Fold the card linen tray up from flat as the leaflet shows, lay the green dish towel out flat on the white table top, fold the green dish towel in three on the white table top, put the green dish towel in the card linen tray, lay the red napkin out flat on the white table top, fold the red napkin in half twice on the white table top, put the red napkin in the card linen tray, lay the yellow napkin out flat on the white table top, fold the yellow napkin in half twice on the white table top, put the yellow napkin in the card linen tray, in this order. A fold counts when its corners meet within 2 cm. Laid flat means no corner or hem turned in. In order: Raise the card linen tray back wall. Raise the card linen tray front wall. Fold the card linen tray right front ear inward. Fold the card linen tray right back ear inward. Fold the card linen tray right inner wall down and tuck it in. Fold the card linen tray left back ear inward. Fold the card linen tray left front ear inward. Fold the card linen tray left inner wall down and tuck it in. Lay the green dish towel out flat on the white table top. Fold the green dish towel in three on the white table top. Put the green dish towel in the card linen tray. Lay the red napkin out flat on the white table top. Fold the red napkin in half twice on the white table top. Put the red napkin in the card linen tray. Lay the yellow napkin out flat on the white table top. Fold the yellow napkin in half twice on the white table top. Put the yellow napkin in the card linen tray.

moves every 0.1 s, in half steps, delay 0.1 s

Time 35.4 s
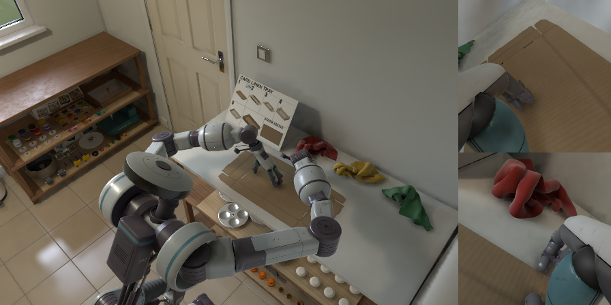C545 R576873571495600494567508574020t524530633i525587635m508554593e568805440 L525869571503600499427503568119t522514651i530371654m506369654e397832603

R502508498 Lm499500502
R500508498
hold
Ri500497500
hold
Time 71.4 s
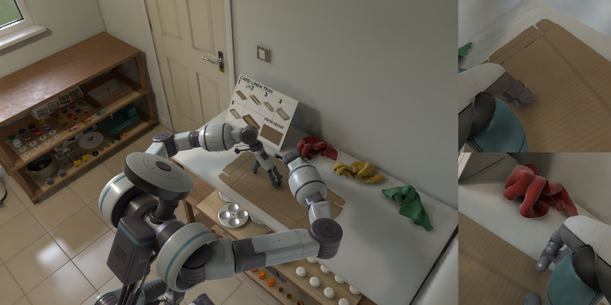C545 R567869568495600495568507573019t524530633i526585635m508554593e568804438 L525869570503600499428503569119t522514650i530371654m506369654e398832603

R509502505500500500500t499497500i499503500
R515498504t500498500i500502500
R519494505502502498500t500495500i499505500 Lm496509503
R521492505t500499500i500502500
R523490505504500497500t500496500i499504500
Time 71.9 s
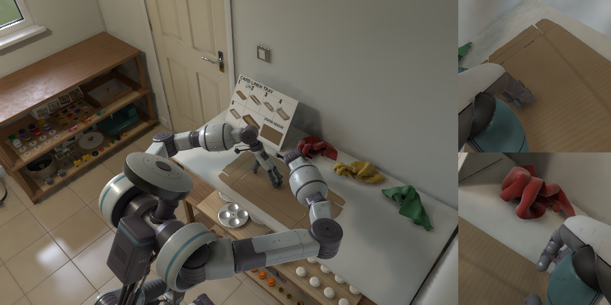C545 R569868568496600495569506572023t524528633i525588635m508554593e568804437 L525869570503600499428503569119t522514650i530371654m506369654e398832603

R525488502504500497500t500499500i500502500
R525488502504502497500t500495504i499505503
R525486504t500498501i500501500e501486494
R525490504502500498500t499496505i499504505
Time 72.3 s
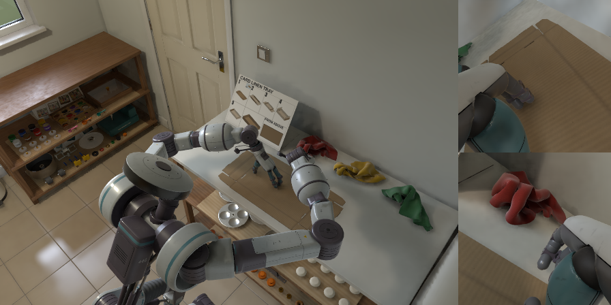C545 R573864568498600498569503572028t524525634i524592636m508554593e569803436 L525869570503600499428503570119t522514650i530371654m506369654e397832603

R523492505502500498500t499498503i499502503
R521494505502500498500t497495508i499503507
R519494505502502498500t496494511i498505510
Rt498492513i498508513
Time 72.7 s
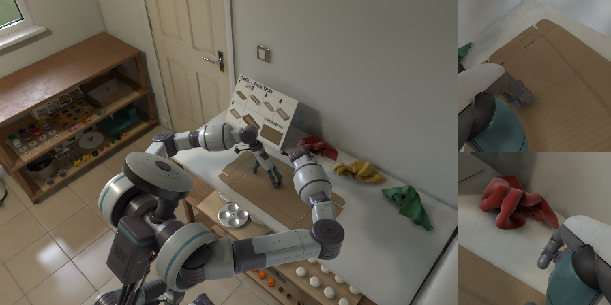C545 R577861569500600499569501572034t523520639i523596641m508554593e569801435 L525869570503600499428503570119t522514650i530371654m506369654e397832603

R507506503500500500500t501490510i499507509 Lm497510503
Rt502489505i500510505
Rt503490501i500512501
Rt503488500i500513500
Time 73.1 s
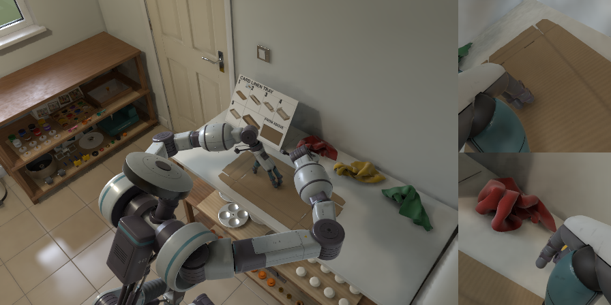C545 R578860569500600500570500572052t522508653i521607654m508554593e569801434 L525869570503600499428503569119t522514650i530371654m506369655e397832603

Rt502487500i500511500
Rt498489500i500510500 Lm496510502
Rt500496500i501509499
Rt531519502i503517494m499501514
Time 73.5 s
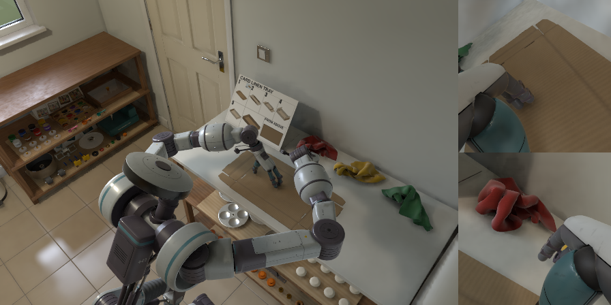C545 R578860569500600500570500572076t524493654i521624654m508554593e569801434 L525869570503600499428503569119t522514650i530371654m506369655e397832603

Rt565555489i507528487m497526549
Rt569588466i510541474m497587557
Rt532604445i511536473m499625520
Rt487587448i509521482m501603487
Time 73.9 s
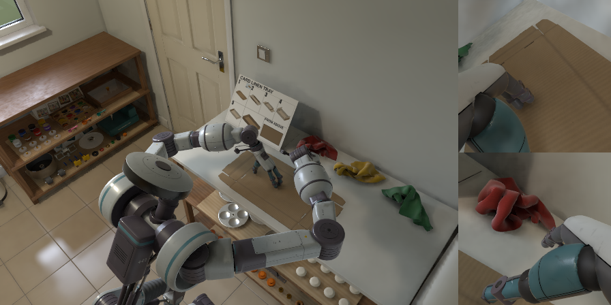C545 R578860569500600500570500572057t586540644i528654641m506581645e569801434 L525869570503600499428503570119t522514650i530371654m506370655e397832603

Rt477549469
Rt489516489i502499500
Rt496503498i500483511m500494504
Rt501498502i498456516m500467515
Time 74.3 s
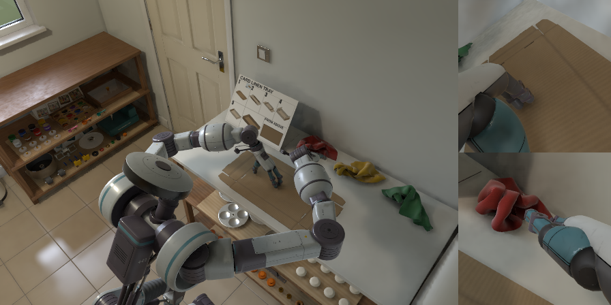C545 R578860569500600500570500572035t580624594i537674624m507684632e569801434 L525869570503600499428503570119t522514650i530371654m506370654e397832603

Rt503496504i497438507m500439512
Rt503497503i497447495m500436499
Rt502497502i499472492m500459493
Rt502497502i500491496
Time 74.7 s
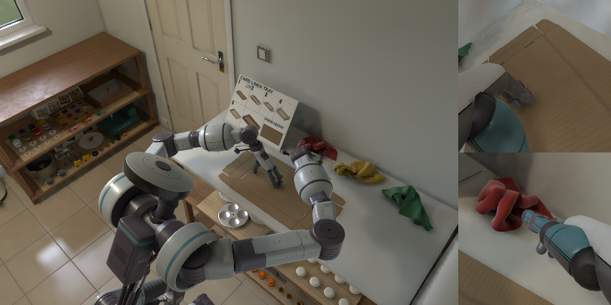C545 R578860569500600500570500572000t582620597i533611635m507624645e569801434 L525869570503600499428503570119t522514650i530371654m506370654e397832603

Rt503497502i500497498m500494497 Lm497510502
Rt501499501
Rt501499500
Rt500499500
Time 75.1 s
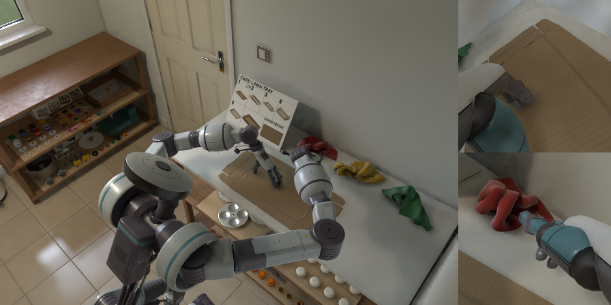C545 R578860569500600500570500572000t585617599i533601630m507606638e569801434 L525869570503600499428503569119t522514650i530371654m506370654e397832603

Rt500499500
Rt499500500 L501540506
L501530506
L501522506
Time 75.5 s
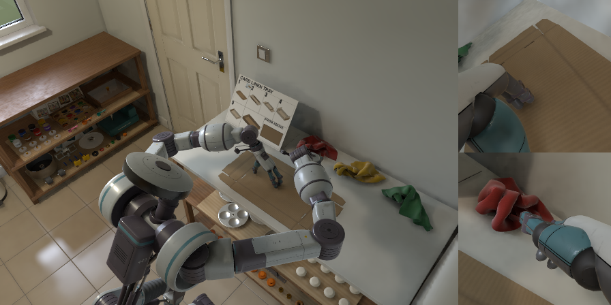C545 R578860569500600500570500572000t584617599i533601630m507606638e569801434 L525869570503600499428503569119t522514650i530371654m506370654e397832603

L501518506
L501516504
L499514504
L499512504t501497501
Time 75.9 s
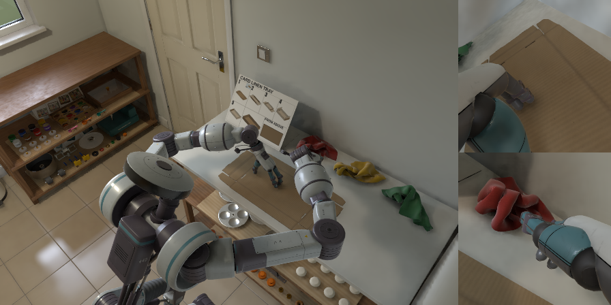C545 R578861569500600500570500572000t583618599i533601630m507606638e569801434 L525868570503600498428503569119t524512651i530371654m505371655e397832603

Lm499507501
hold
Lt500498501m500506501
Lm500505501
Lm500504501
Lm500504501
L499512504t499498500m501503501
hold
L500510502m501503500
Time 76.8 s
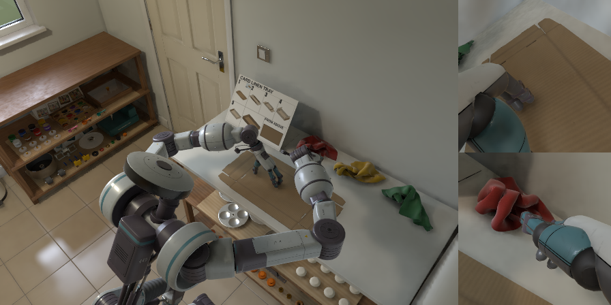C545 R578861569500600500570500572000t583618599i533601630m507606638e569801434 L525868570502600498427503568118t524510651i530371654m505372655e397832603

L500510502m501503500 B495500500
Lm501502500 B482500500
B465500500
B454500499
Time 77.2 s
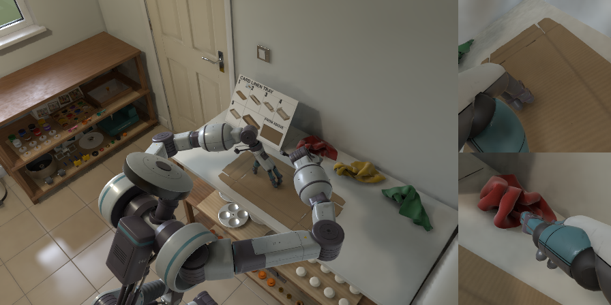C545 R576862567500600499570501572000t583618599i533601630m507606638e567801433 L523868569502600498426502567119t520510651i530371654m504371654e396831601

Lm502502501 B452500499
Lm502502501 B460500500
Lt500502501m502501501 B476500500
Lt499504501m501500501
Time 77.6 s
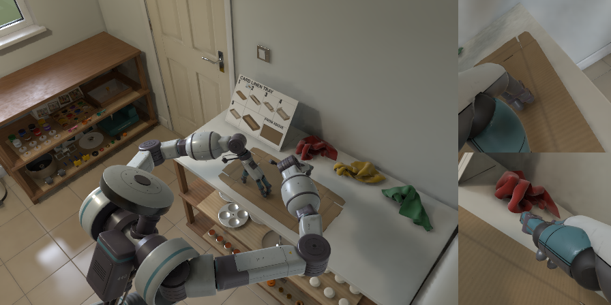C545 R562860552501600500570499572000t583618599i533601630m507606638e554801419 L508868554502600499426502568117t523509651i530371654m506372655e382832588

R507510507 Lt499504500m501500500
Lm500499500
L500510502t499501500m498498500
Lt498501500
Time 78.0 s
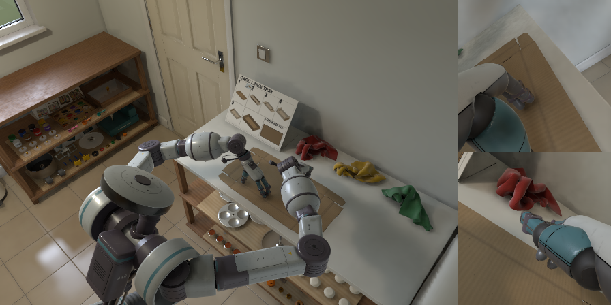C545 R563861553500600500570500572000t583618599i533601630m507606638e553801418 L509868554502600498427503568119t523513652i530371654m508371655e381832587

Lm497498501
Lt498501499m498498500
Lm498498500
Lm498498500
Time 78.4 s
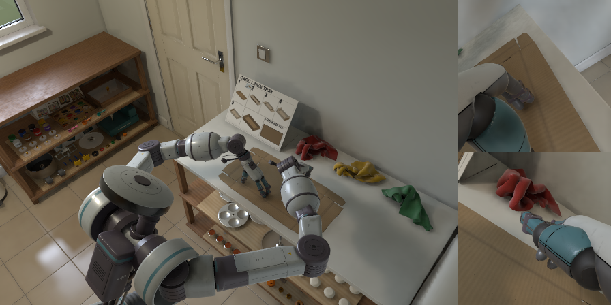C545 R562861553500600500570500572000t583618599i533601630m507606638e553801418 L508868554502600498427503568119t522514652i530371654m507370655e381832587

hold
L502502500500500500500m498498500
hold
Lt500499500
Lt500498500m500501500
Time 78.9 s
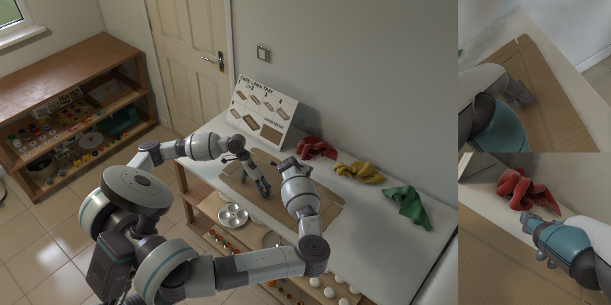C545 R563861553500600500570500572000t583618599i533601630m507606638e553801418 L509868554503600498427503568119t521515651i530371654m505369655e381832587

Lt500497500
Lt501496501m501501500
Lt501495501
Lm501501500
Lm501502500
L500502500
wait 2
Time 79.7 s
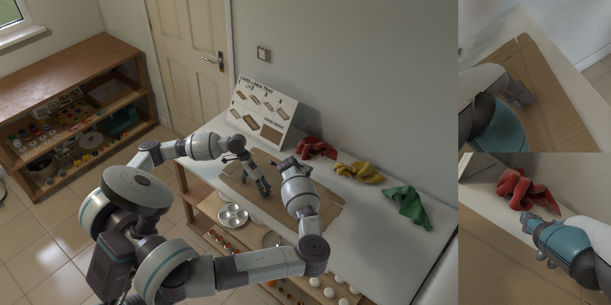C545 R563861553500600500570500572000t583618599i533601630m507606638e553801418 L509868554502600498427503568119t522511651i530371654m506370655e381832587

hold
hold
hold
Lt501498501m499501501
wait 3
Lm499500500
hold
Lm500499500
hold
Lm500499499
L500502500
L506498497500502500500
L509492495
L513488492500504502500t501498501
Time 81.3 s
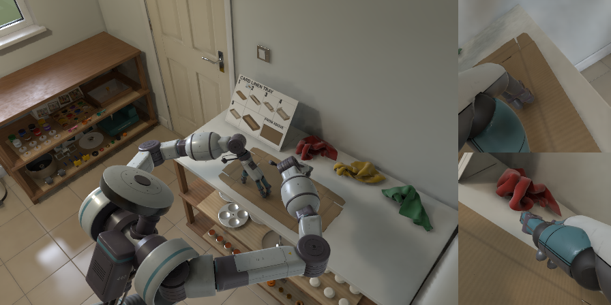C545 R562861553500600500570500572000t583618599i533601630m507606638e553801418 L509868554502600499427502569119t522510652i530371654m505369654e382832587

L513486494502504502500t500503500
L511490494t499504500
Lt499504500
Lt499502500
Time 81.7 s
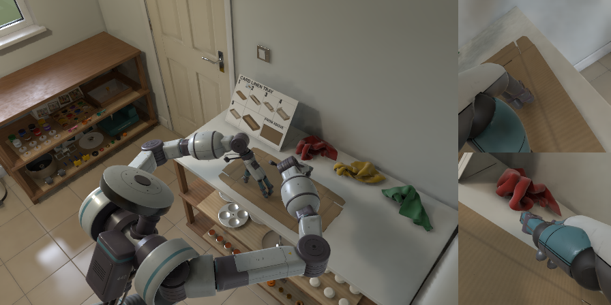C545 R563861553500600500570500572000t583618599i533601630m507606638e553801418 L511866553501600499429501570119t522512652i530371654m505369654e385831586

hold
hold
Lt500504499i500495498m500499500
Lt499513494i500486493m500491495
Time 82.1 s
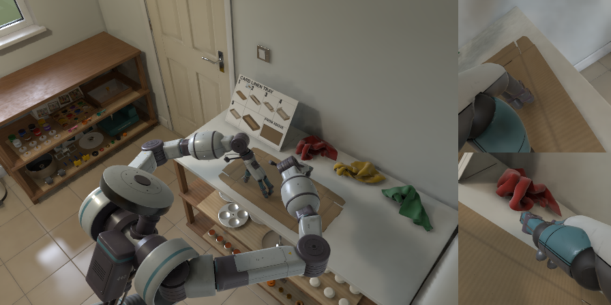C545 R563861553500600500570500572000t583618599i533601630m507606638e553801418 L511866553501600499429501570119t521513652i530371654m505369654e385831586

Lt498522488i500477486m500481488
Lt501525482i500474480m500478484
Li500485485m500480483
Lt501510490i500489488m500487488
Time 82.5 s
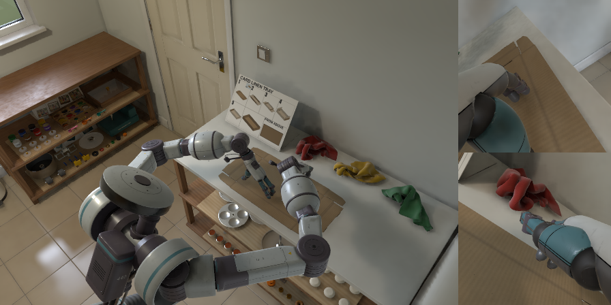C545 R563861553500600500570500572000t583618599i533601630m507606638e553801418 L511866553501600499429501570119t520535641i530351642m505352643e385831586

Lt497504495
Lt499502497
L500502500i500499499
L500516500
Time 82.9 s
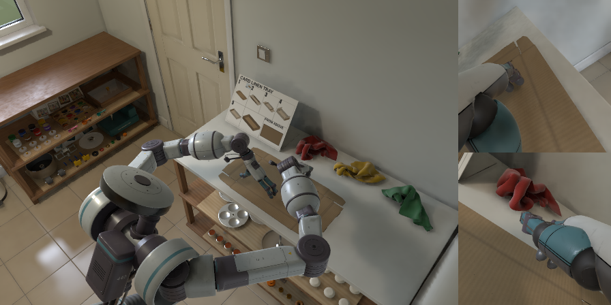C545 R563861553500600500570500572000t583618599i533601630m507606638e553801418 L511866553501600499429501570119t520544631i530340631m505340631e385831586

L500532500
L500544500
L500542500
L500532500
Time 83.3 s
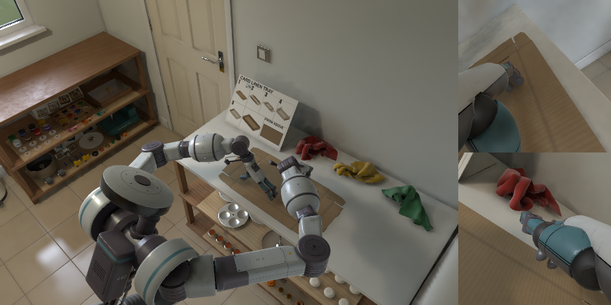C545 R563861553500600500570500572000t583618599i533601630m507606638e553801418 L512871553501600499429501570119t521545630i530340631m505339631e385833586

L500518500
L500514500
hold
L500510500t501499501m501501501
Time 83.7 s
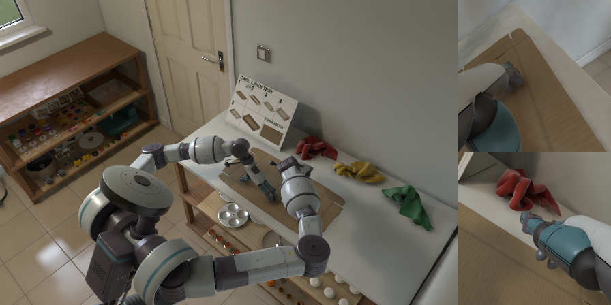C545 R562861553500600500570500572000t583618599i533601630m507606638e553801418 L512874553502600500429501570119t521545629i530340631m505339630e385835585

hold
Lm501501502
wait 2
L498510498t501498501m500502502
L493510495
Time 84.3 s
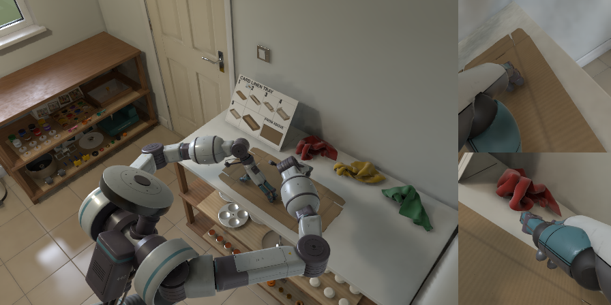C545 R562861553500600500570500572000t583618599i533601630m507606638e553801418 L512874553502600500429501570119t521545629i530340631m506339631e385835585

L490510489
L488510488m502502501
L488510488
L488510488t503499502
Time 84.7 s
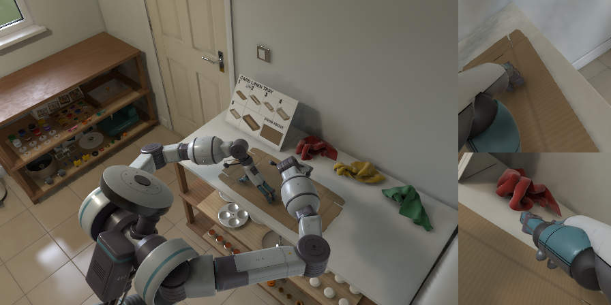C545 R562861553500600500570500572000t583618599i533601630m507606638e553801418 L510874551502600500429501570119t519545630i530340631m505339631e383835585

L488510486t504499501m502503502
L488510486
L488510490
Lt504498502m501503502
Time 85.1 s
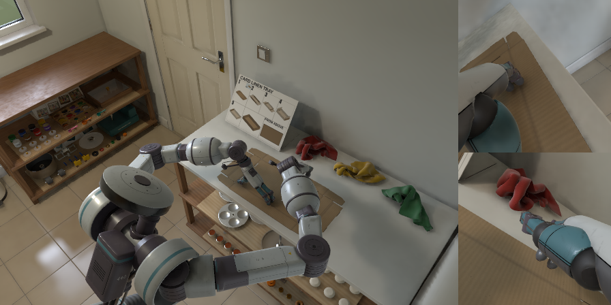C545 R562861553500600500570500572000t583618599i533601630m507606638e553801418 L508874549502600500429501570119t521545629i530340631m506339631e382836586

hold
hold
R504504516504500497500 L494502499m501503502
R508508529507500493500 L488492500t504497502
R508512539509498491500 L484484502m501503502
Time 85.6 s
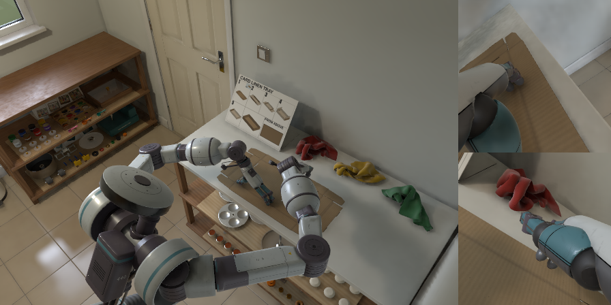C545 R563861554501600501570499572000t583618599i533601630m507606638e552801419 L507874548501600500429501570119t522545630i530340631m506340631e381836586

R508512541511498490500 L482476503m499500500
R508514541511500490500 L479474497t498501499m499498499
R508516539512500488500 L477474493t497502498m499498498
R504516538512500488500e495514519 L471480494
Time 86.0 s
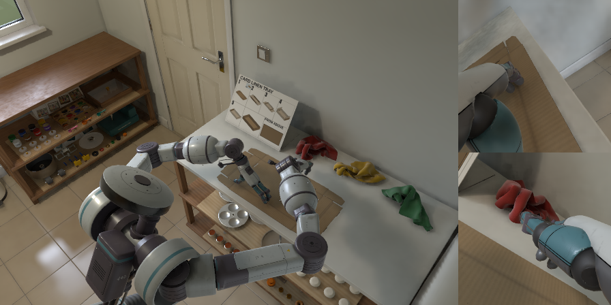C545 R565863562507600507569490572000t583618599i533601630m507606638e551804424 L503870549502600500429501570119t524542632i530340631m506341633e378834587

R499518535512498488500 L467484493t499502499
R499520531511500490500 L460488488
R498522529511500490500 L455488483e460488506
R498522527511500490500 L454492477
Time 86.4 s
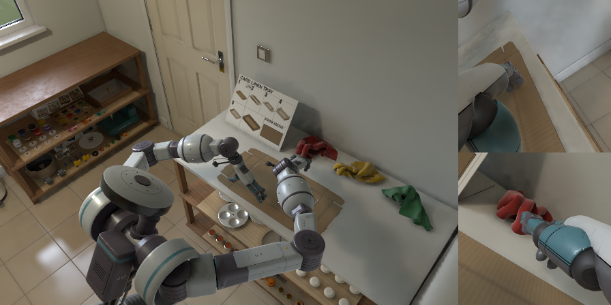C545 R566867570515598515568479571000t583618599i533601630m507605638e550808428 L497866547502600500429501570119t521544630i530340631m506340631e372833588

R495522523509500491500 L454494475
R497524519507500493500 L454498475
R496520515507500493500 L456496478
R496516511507500495500 L458496478
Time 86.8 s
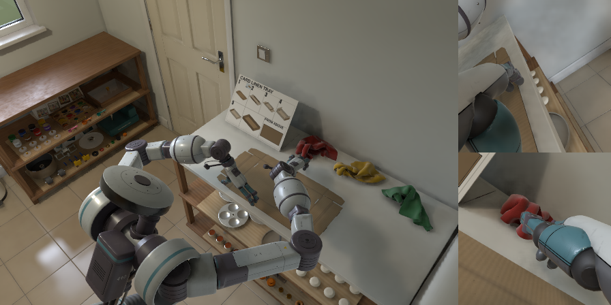C545 R565871575520596521566471569000t583618599i533601630m507605638e549812431 L487865542502600500429501570119t522545630i530340631m506340631e363832589

R493516507505500495500 L460498480
L476500487
R498504502502500498500 L491500495
L500500498
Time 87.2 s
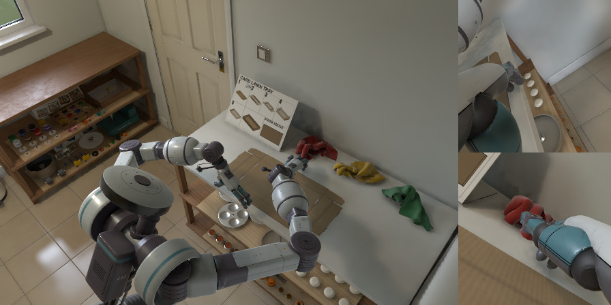C545 R565874577523594524565467568000t583618599i533601630m507605638e548816431 L479864538502600500429501570119t522545630i530340631m506340631e356831589

hold
hold
hold
R498498498
R497496496
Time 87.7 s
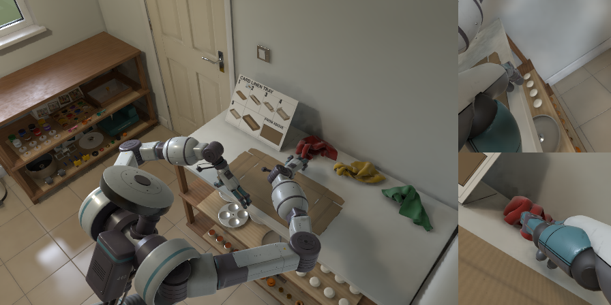C545 R565874577524594524565466568000t583618599i533601630m507605638e548816431 L479864538501600499429501570119t522545630i530340631m506340631e356831589

hold
hold
R498498500
hold
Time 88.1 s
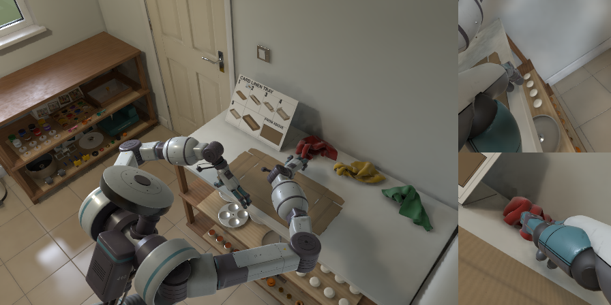C545 R564874577524594524565466568000t583618599i533601630m507605638e548816431 L479864538501600499429501570119t522545630i530340631m506340631e356831589

hold
R500502500
R500506500
R500510500
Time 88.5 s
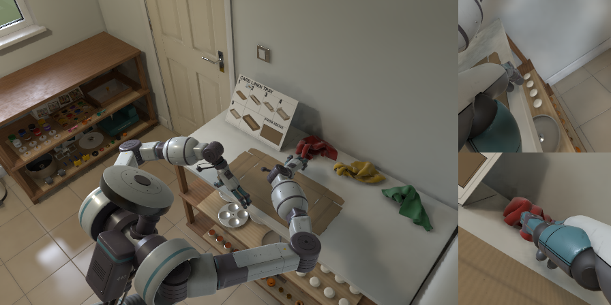C545 R564873577524594524565466568000t583618599i533601630m507605638e548816431 L479864538501600499429501570119t522545630i530340631m506340631e356831589

R500510500
R500510500e500498502
R500508500
R500506500
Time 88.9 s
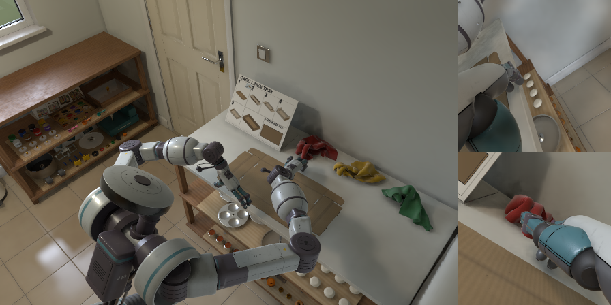C545 R564875577524594524565466568000t583618599i533601630m507605638e548816431 L479864538501600499429501570119t522545630i530340631m506340631e356832589

R500508500
R500510500
R500510498
R500500500
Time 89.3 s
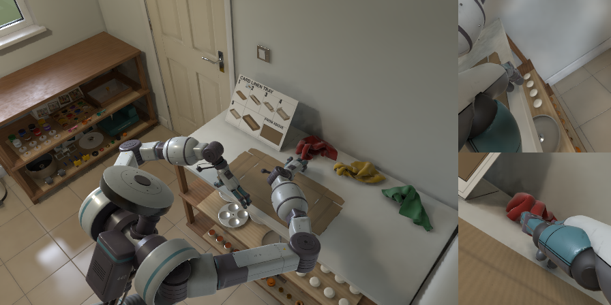C545 R564877577524594524565466568000t583618599i533601630m507606637e548817431 L479864538501600499429501570119t522545630i530340631m506340631e357832589

Rm500499500
hold
hold
hold
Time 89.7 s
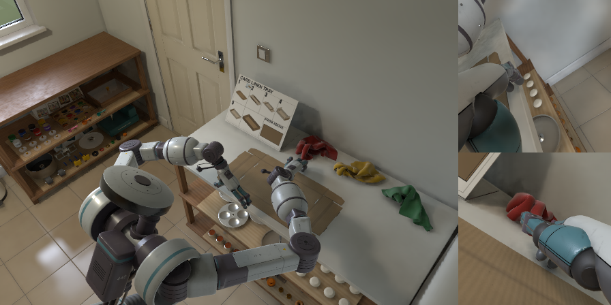C545 R564877577524594524565466568000t583618599i533601630m507605637e548817431 L479864538501600499429501570119t522545630i530340631m506340631e356832589

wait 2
R497500496
R493500493
R491502491
R491502491
R493502491
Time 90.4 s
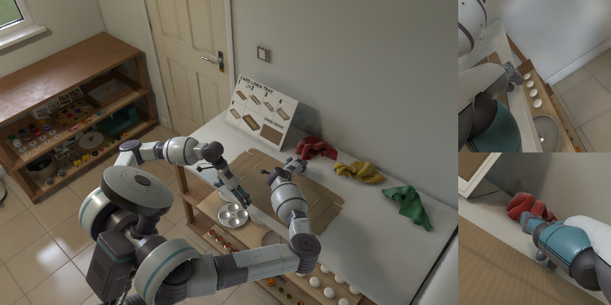C545 R563877576524594524565466568000t583618599i533601630m507605637e548817430 L479864538501600499429501570119t522545630i530340631m506340631e356832589

R492502489
R490502487
R488502488
R488502488m500498500
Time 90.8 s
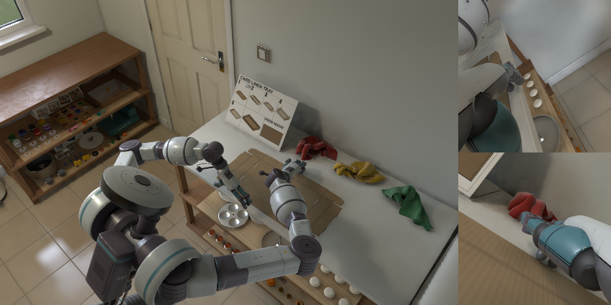C545 R561877573524594525565466568000t583618599i533601630m507606637e548818428 L479864538501600499429501570119t522545630i530340631m506340631e356832589

R486500488
R486502486
R486502486m500498500
R485502484m500498500
